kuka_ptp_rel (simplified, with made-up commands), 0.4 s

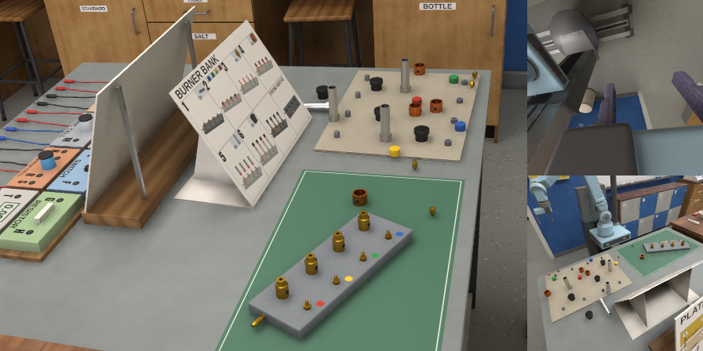R joints 94 10 5 109 -21 71 -108, 61 -412 251, 0 0 -100, 0 -100 0, 72. Torso joints 518. Base. Camera 261 1298 860, 31 -80 -52, -95 -30 -11

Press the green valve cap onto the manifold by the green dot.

PTP_REL {A1 -0.01, A2 0.14, A3 0.00, A4 -0.13, A5 -0.03, A6 0.04, A7 0.00}
SET_base({forward 0.0, left -22.6, turn_left 0.00})
